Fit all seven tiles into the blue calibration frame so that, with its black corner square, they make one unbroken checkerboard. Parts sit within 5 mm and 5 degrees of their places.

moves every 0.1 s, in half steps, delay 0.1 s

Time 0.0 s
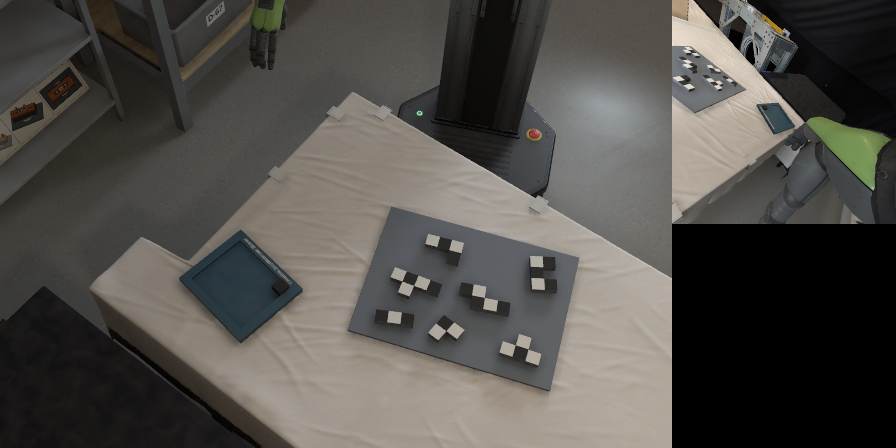C559 R463861589501600500476500403096t515488623i521606624m504606625r487607622e471756657

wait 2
Ri501500500r500489501
Ri502500500m501500500r500458494
Ri502500500m502500500r502437467
Rm502500500r503451448
Rr502479458
Rr501497480
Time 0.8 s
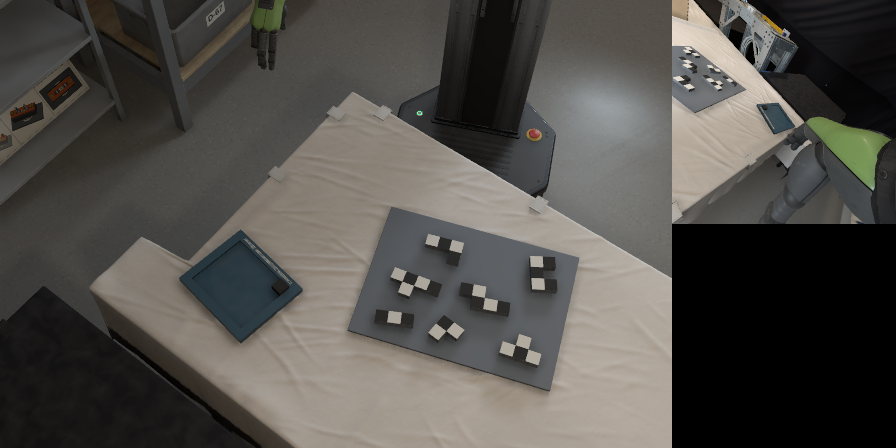C559 R463861589501600500476500403096t515488623i523605624m506606625r489542590e471756657

Rr500499493
Rr500500495
B501500503
B502500510
B504500521
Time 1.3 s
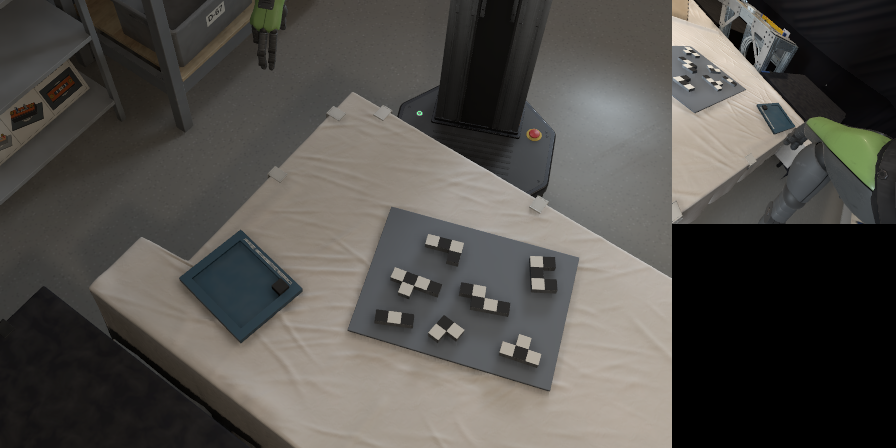C559 R463861589501600500476500403096t515488623i523606624m506606625r490540566e471756656

R501500496 B506500533
B508500543
B510500552
R503500497 B512501560
B514501568
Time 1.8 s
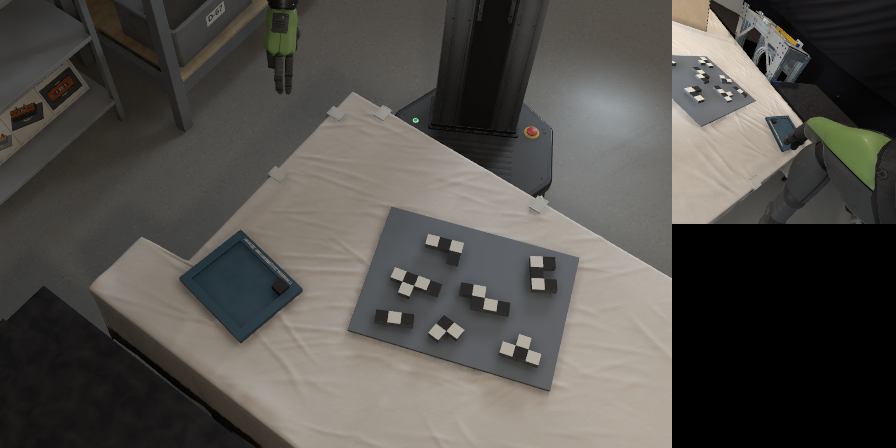C559 R473861569501600500488500401096t515488623i523606624m506606625r490540566e472756637

B514501573
B515501577
B516501580
R503498500 B517501583
B516501584
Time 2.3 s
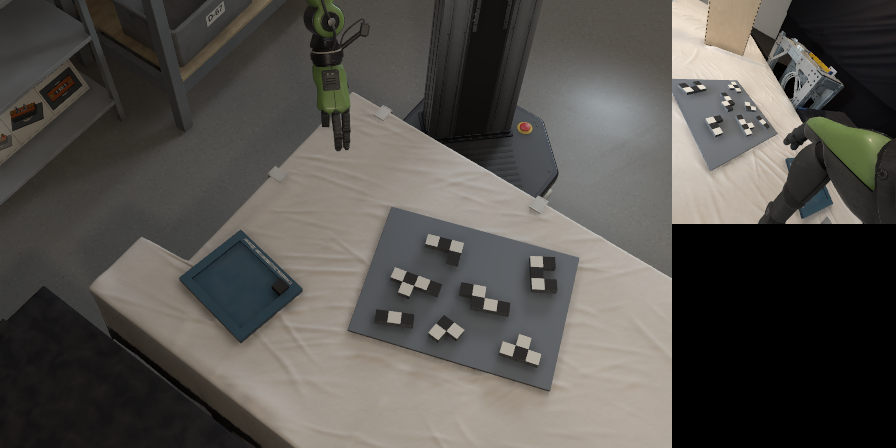C559 R502861531501600500515500401096t515488623i523606624m506606625r490540566e483756596

B516501583
B516501580
B515501575
B514501571
B513501564
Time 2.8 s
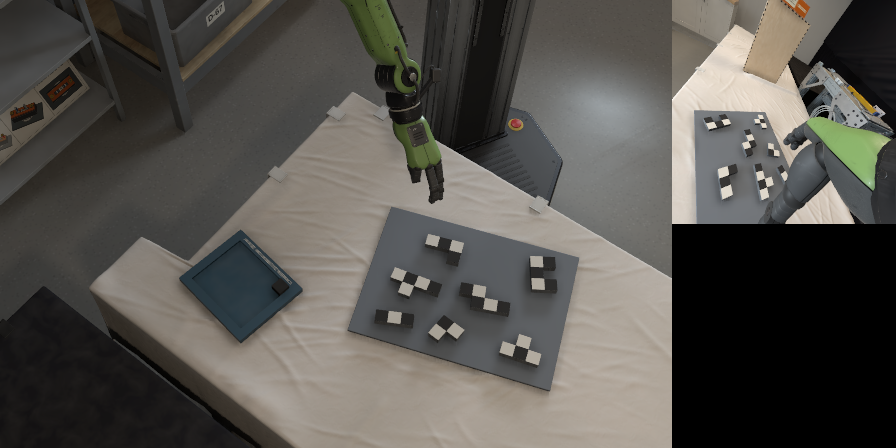C559 R544861499501600501543500410096t515488623i523606624m506606625r490540566e507756556

R499500501 B511501556
B509501547
B507501537
R497500503 B505500526
B503500515
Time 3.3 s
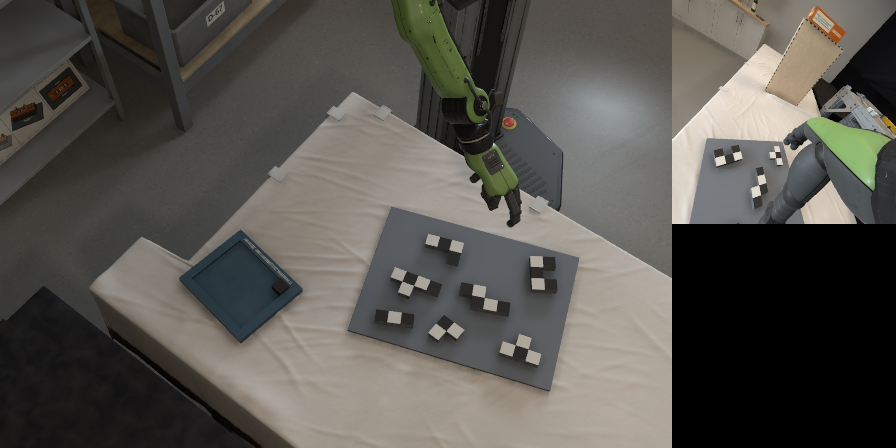C559 R577861486501600501559500420096t515488623i523606624m506606625r490540566e529756535

R496500501
hold
hold
hold
hold
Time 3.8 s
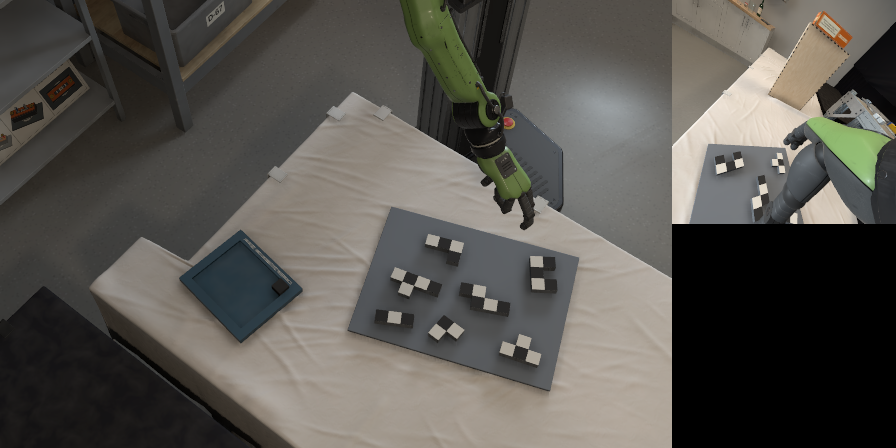C559 R580861485501600501562500421096t515488623i523606624m506606625r490540566e532756532

R497496492496502499500
R490492485490506499500
R483488475486510497500
R476486468483514497500
R471482461479518499500
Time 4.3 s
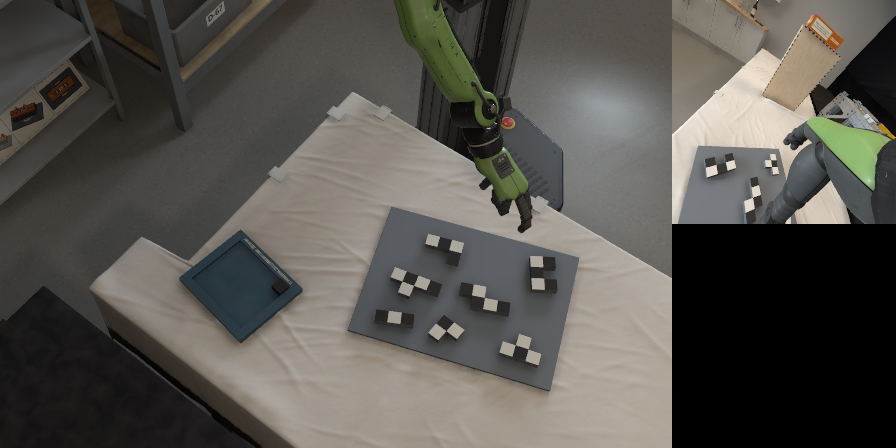C559 R579860482502600495558495419096t515488623i523606624m506606625r490540566e529758535

R470482459476520499500
R467484462476522499500
R466488466479524499500
R466494472480524497500
R469498475482526499500
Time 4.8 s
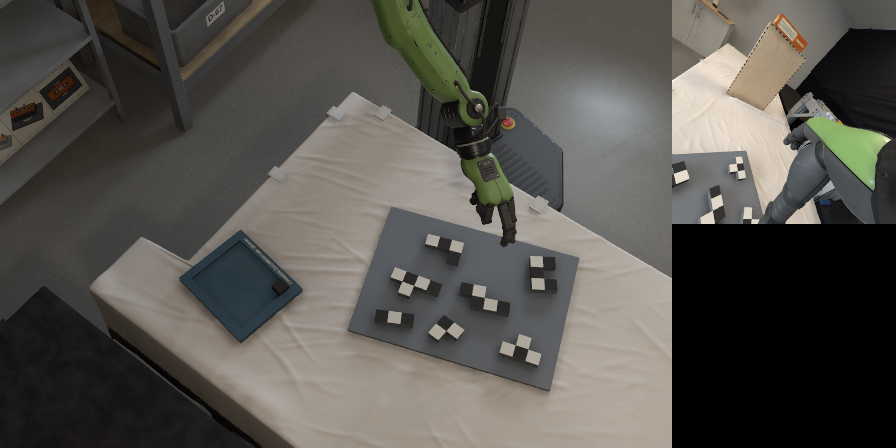C559 R570856471501597476542478412096t515488623i523606624m506606625r490540566e520769544

R473504482484528499500
R479510485487530499500
R489522492493530499500
R500530497496532499500
R516536501500530497500
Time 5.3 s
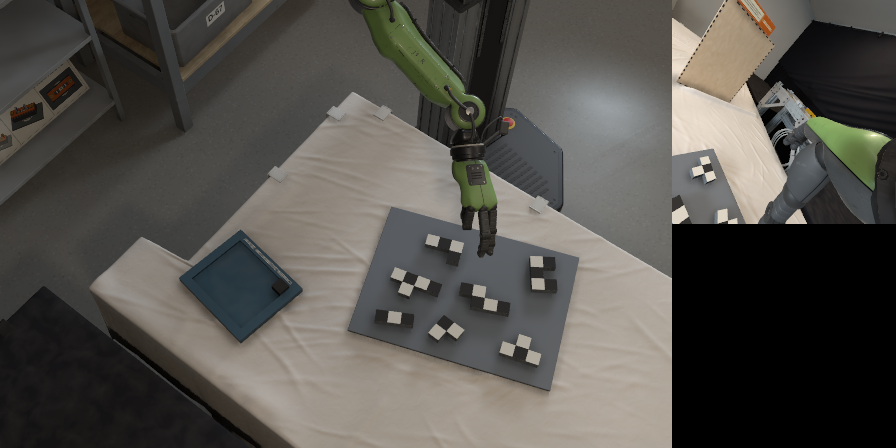C559 R563858467494593465519466408096t515488623i523606624m506606625r490540566e517790555

R533538507507526496500
R550538512510522496500
R564536518514520494500
R574532522517514494500
R581528524518510493500
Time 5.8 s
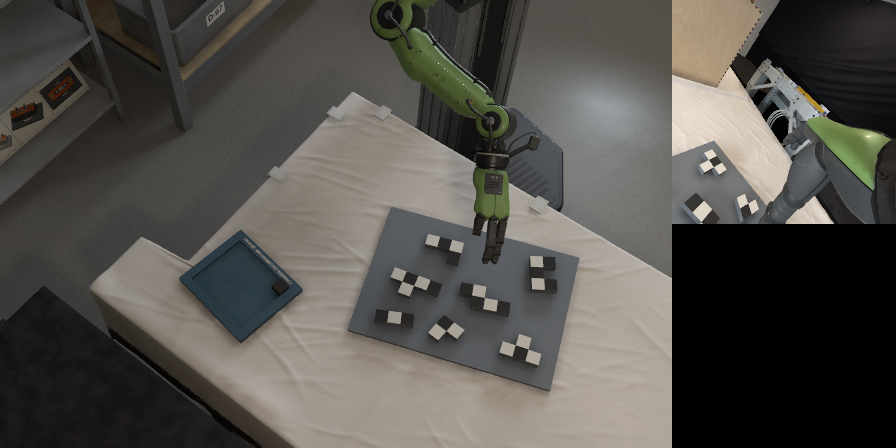C559 R572868470490596473496473404096t515488623i523606624m506606625r490540566e531818562

R584522524517506491500
R584518524517502491500
R586510524516498493500
R588504522516498493500
R582500522516496493500
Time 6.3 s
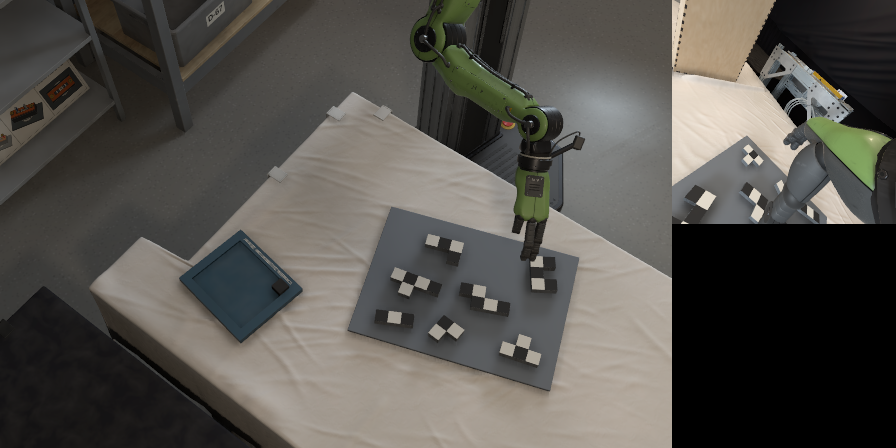C559 R594874476496599489490489401096t515488623i523606624m506606625r490540566e552833563

R572500521514496494500
R554498517510496496500
R537498511506496497500
R518498507
R507498501501500499500
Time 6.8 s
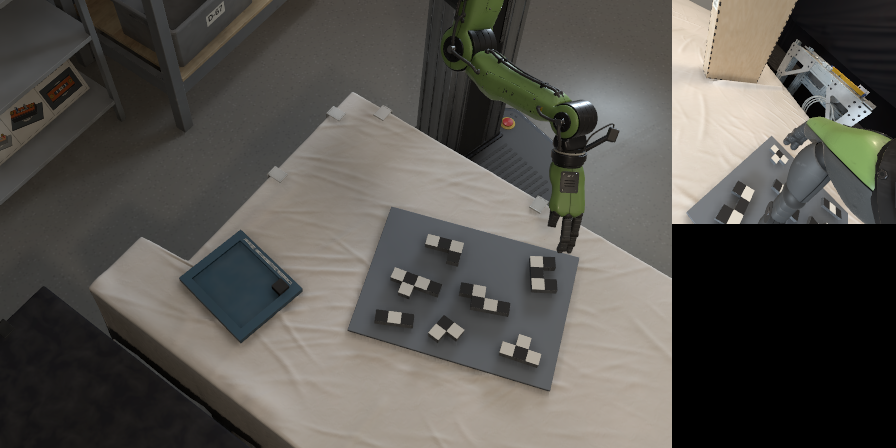C559 R611873481501600499494499400096t515488623i523606624m506606625r490540566e566837563

R503500500
hold
hold
hold
R499502501
R499512501e500514500
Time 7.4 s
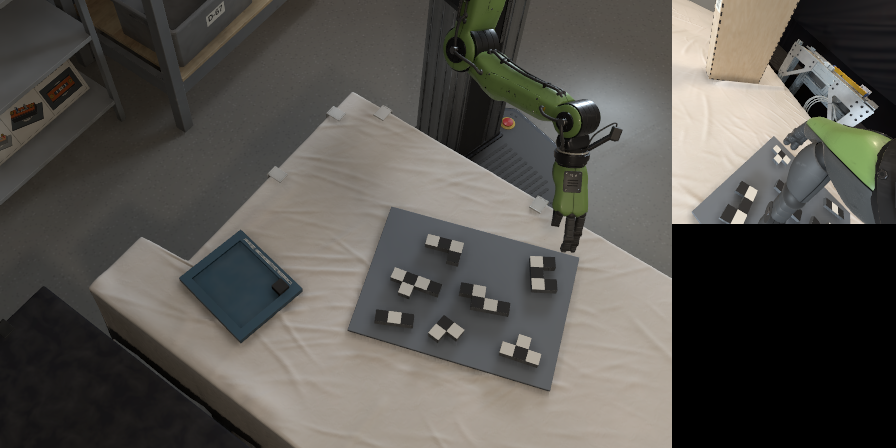C559 R612873481501600500494500400096t515488623i523606624m506606625r490540566e567837563

R500524500e500528500
R500536500e501540499
R501544499e500542500
R500552500e501544501
R501552501e501544501
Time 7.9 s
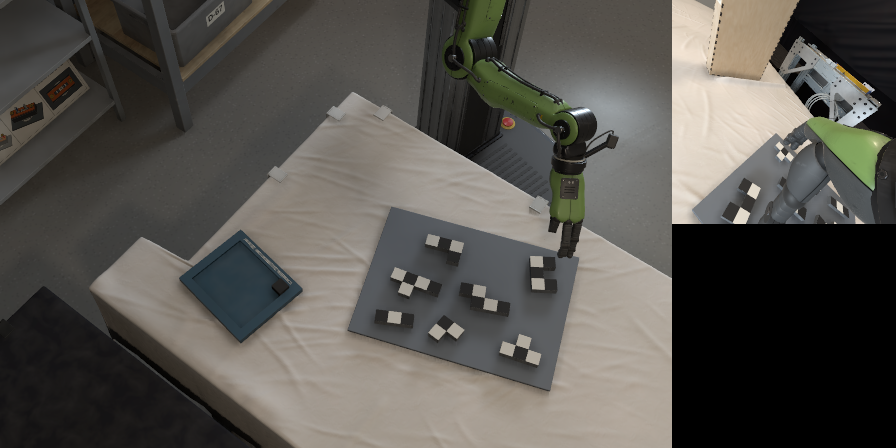C559 R611880481501600500493500400096t515488623i523606624m506606625r490540566e567844563

R501546501e500544500
R500542500e500544500
R500546500e500544500
R500546500e500544500
R501544501e500544500
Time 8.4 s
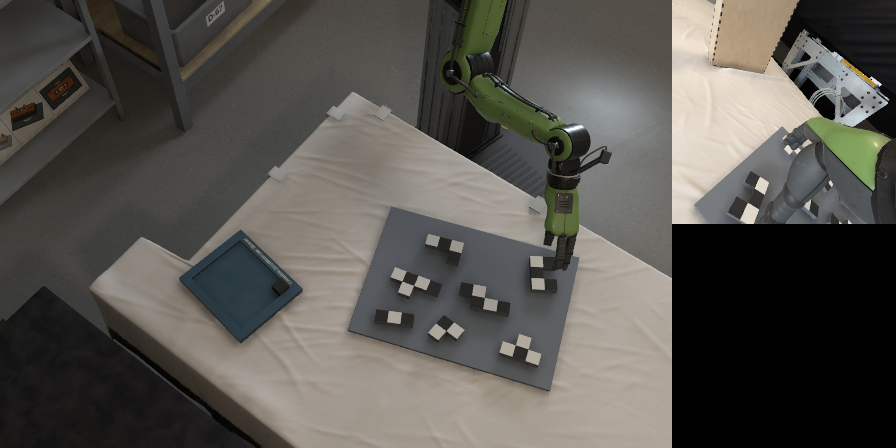C559 R611893481502600500494500400096t515488623i523606624m506606625r490540566e567856563

R501540501e500544500
R500544500e500544500
R500544500e500544500
R500544500e500544500
R500544500e500544500
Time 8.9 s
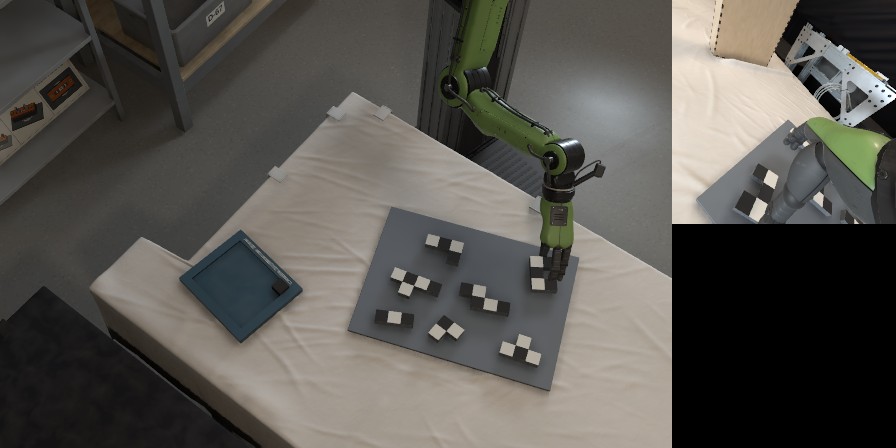C559 R611905481502600500494500400096t515488623i523606624m506606625r490540566e567868563

R500542500e501544499
R501534501e500542497
R503520500e500530497
Re500514497
R500500500
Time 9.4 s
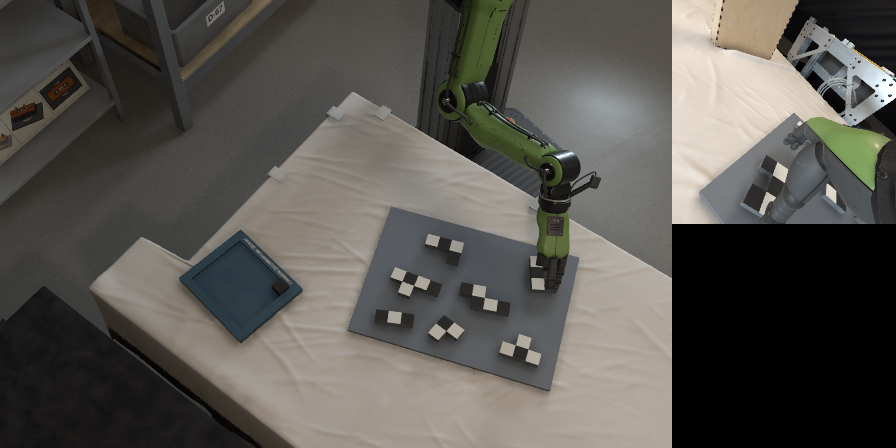C559 R612914481501600500493500400096t515488623i523606624m506606625r490540566e567879563

hold
hold
hold
R503496500i500497501
R506488500t500507502i500494502m500497501r500500499
R508482497t500503501i500498501m500497500r500501500
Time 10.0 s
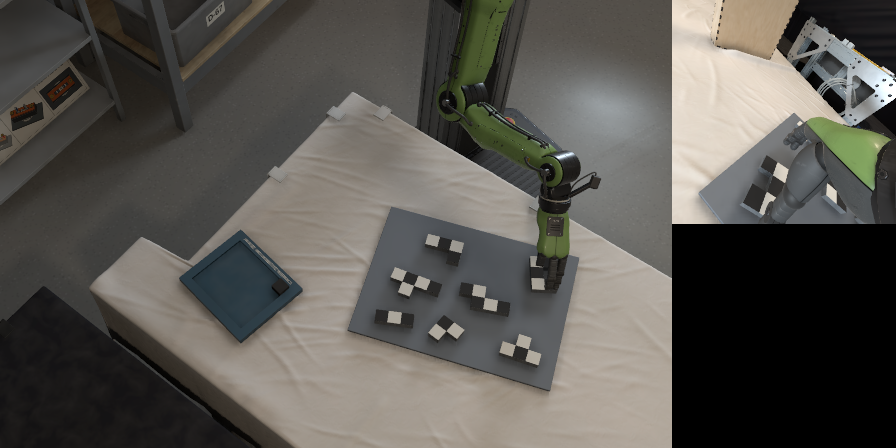C559 R612914481501600500493500400096t515488623i523605625m506606625r490540566e567879563

R508484497t500507502i500496501m500496500r500500499
Rt500499500i500501500m500499500r500500501
hold
Rm500501500
hold
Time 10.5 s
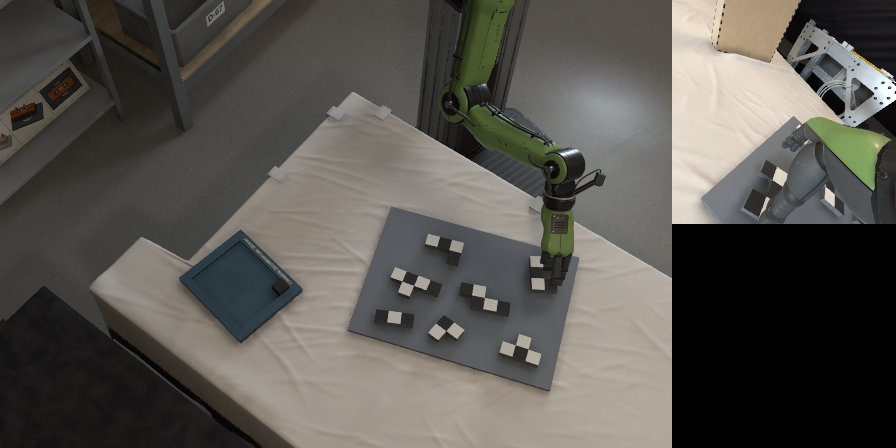C559 R613911481501600500494500400094t515492624i523600626m506603626r490540566e569879561

hold
R500510500e500510500
R500526500e500526500
R500542500e500540500
R500550500e500546503
R501552501e500546503
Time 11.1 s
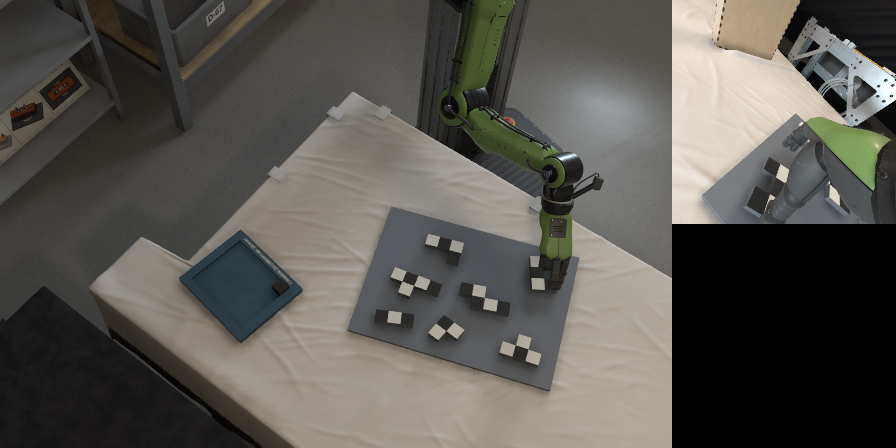C559 R613916481501600500493500400096t515491624i523601626m506603626r490540566e569883561

R501548501e501546501
R500534500e500544497
R500516500e500526497
hold
hold
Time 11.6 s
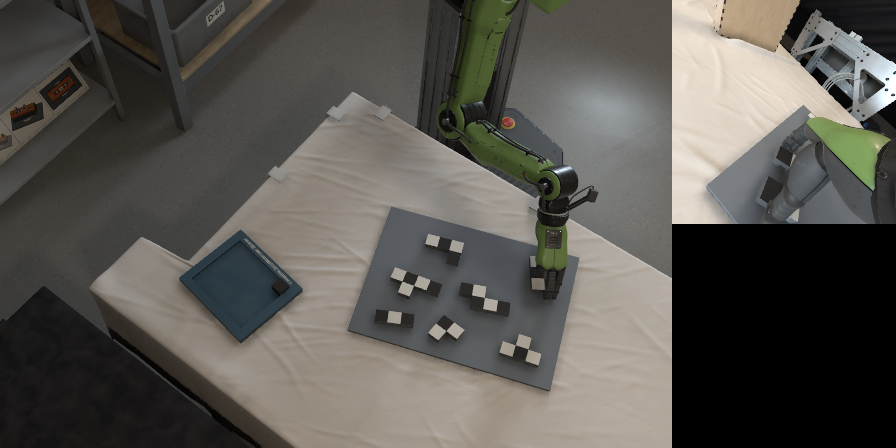C559 R613926481501600500493500400096t515491624i523601626m506603626r490540566e569894561

hold
hold
R500504500
R500506500t500505501i500499500m500497500
Rt500506501i500498500m500496500
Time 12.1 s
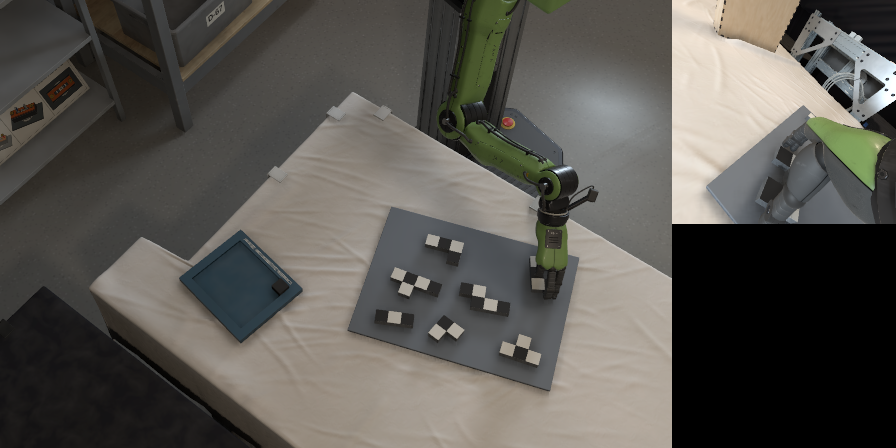C559 R613926481501600500494500400096t515491624i523601626m506603626r490540566e569894561

Rt500505500i501499499m500496500
Rt500503499i501506498m500496499
Rt500503500m500496500
Rt500499500m500495500
Rt500499500m500495500
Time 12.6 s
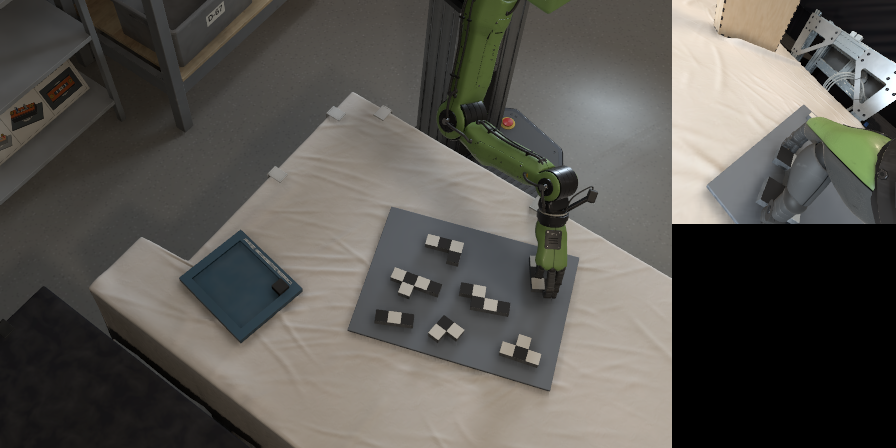C559 R613927481501600500494500400085t515498624i524598627m506597625r490540566e569894562

Rm500495500
Rt500505501i500503499m500499500r500500499
Rt500514501i500499500m500495500r500500497
Rt500523501i500494501m500491499
Rt500522500i500495501m500489499r500500497
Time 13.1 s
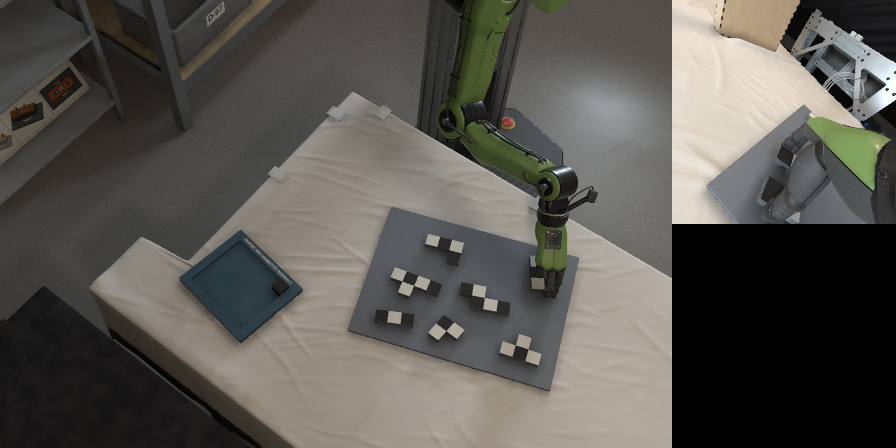C559 R613927481501600500494500400080t516500625i523597627m506594625r490540564e569894562

Rt500521500i500495501m500487499r500500497
Rr500500497
Rr500500497
Rr500501497
hold
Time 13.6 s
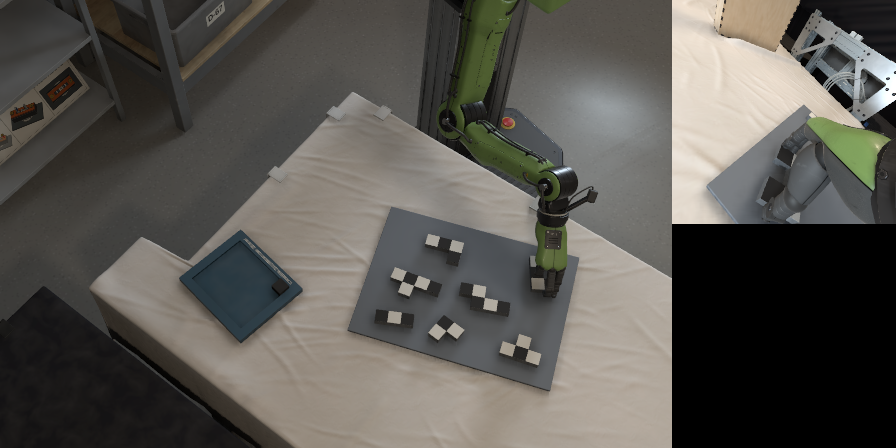C559 R613927481502600500494500400079t515500625i523596627m506594625r490540560e569894562

Rr500501497
hold
hold
R501492501r500501499
R501484501
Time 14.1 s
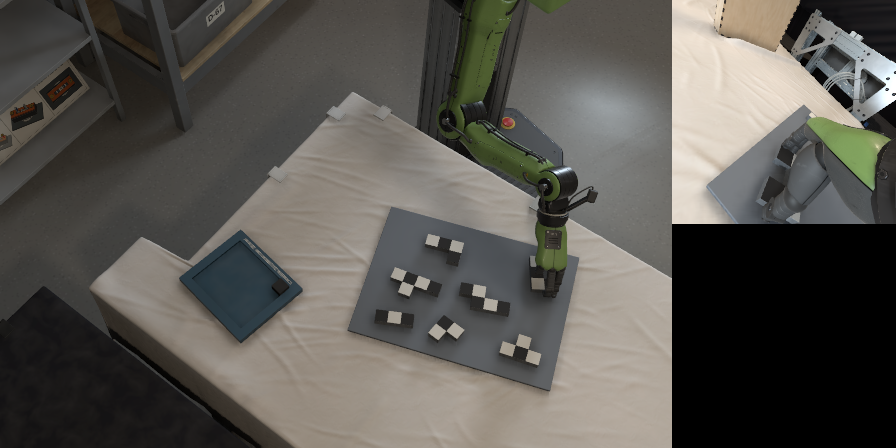C559 R613927481501600500494500400079t515500625i523596627m506594625r490542556e569894562

R500474500499502501500
R500466500499504501500
R500458500
R500456500501504501500
R500458500501506501500
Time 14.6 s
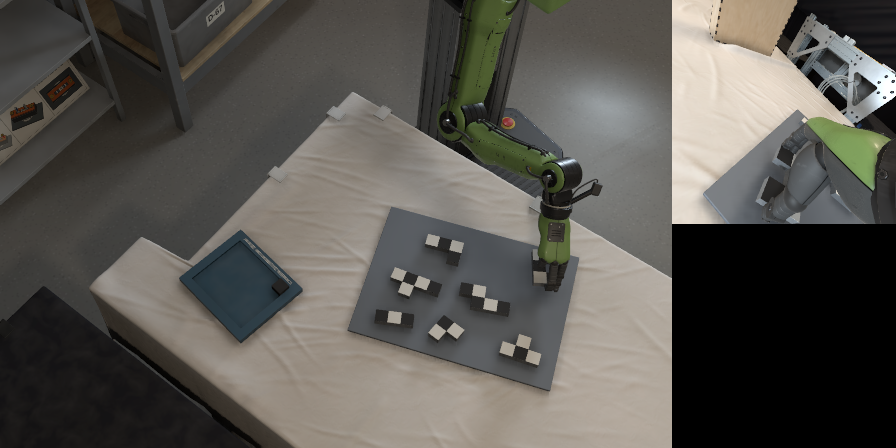C559 R613919481501600499491499400079t515500625i523596627m506594625r490542556e569893560

R500462500
R500470500500502500500
R500478500500502500500
hold
hold
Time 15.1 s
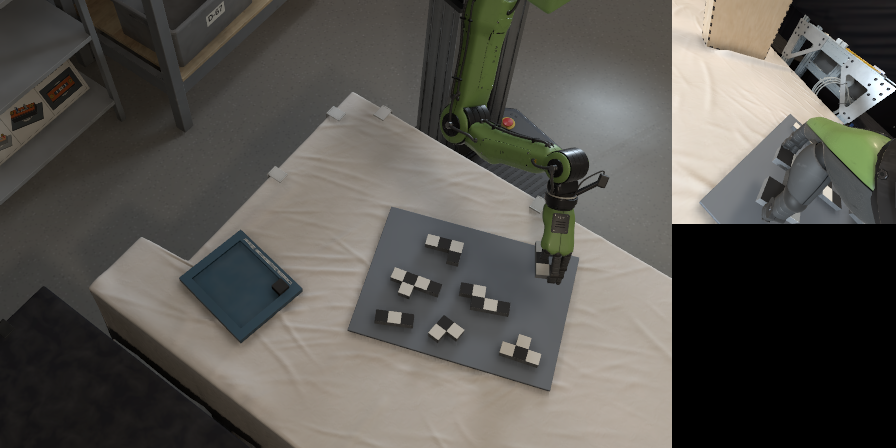C559 R613911481500600499488499401079t515500625i523596627m506594625r490542556e570891556

R500500500
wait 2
B504500494
B511500484
B520499470
R500502497500500500500 B528499459
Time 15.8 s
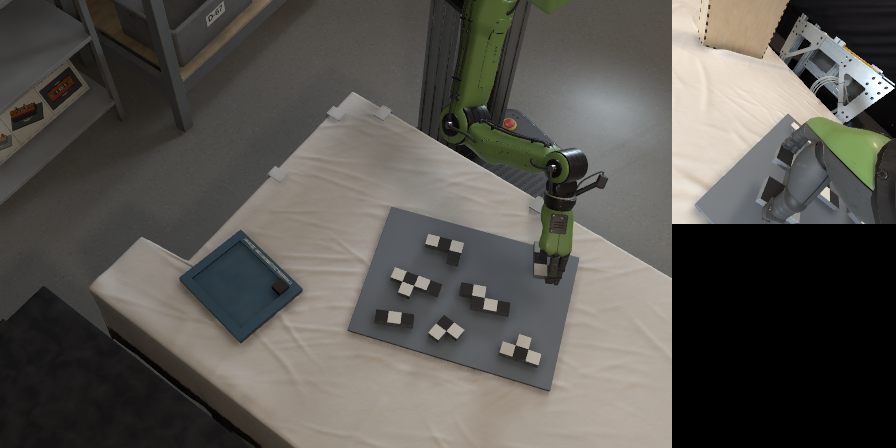C559 R611911480500600499486499401079t515500625i523596627m506594625r490542556e570891555

B535498449
B541498441
B547497432
B551497426
R499502499 B553496421
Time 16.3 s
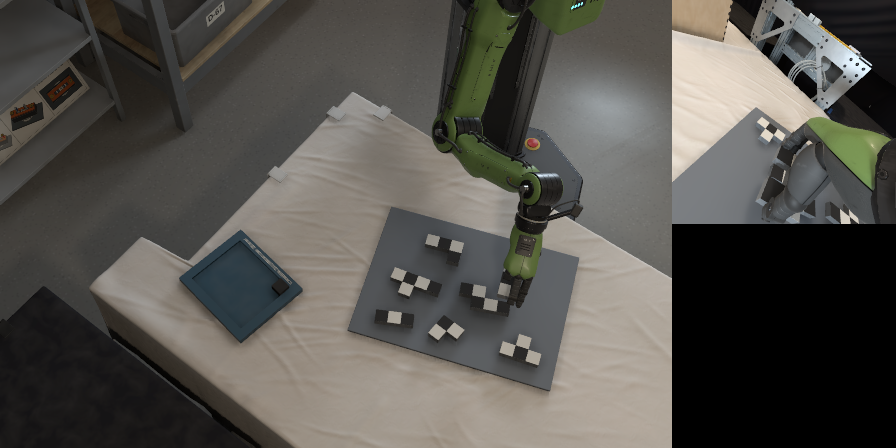C559 R590911466500600499467499406079t515501625i523596627m506594625r490542556e564891548

R497500500 B554496420
B555496420
R499498501500500500500 B554496423
R500500500 B551496425
B546497431
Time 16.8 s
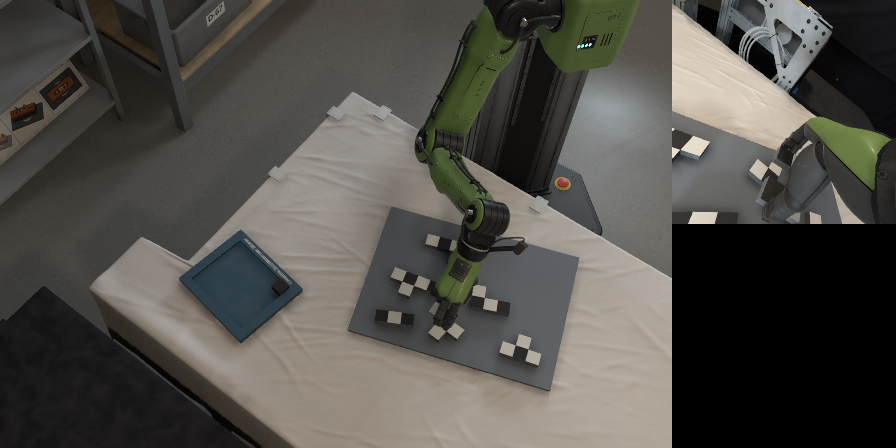C559 R555911453499600499441499419079t515501625i523596627m506594625r490542556e553891540

B541497439
B535498449
B529498459
R500498500 B521499471
R501498501 B513499482
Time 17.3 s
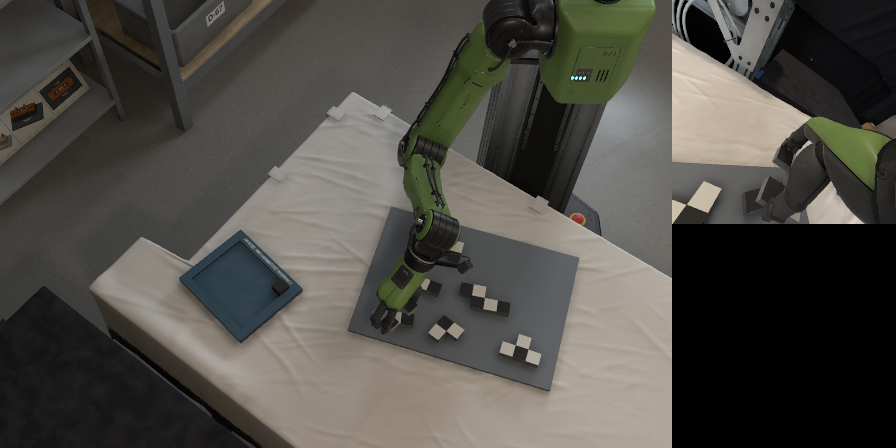C559 R528911451500600500426499433079t515501625i523596627m506594625r490542556e544891536

R503496500
hold
R501498501
hold
hold
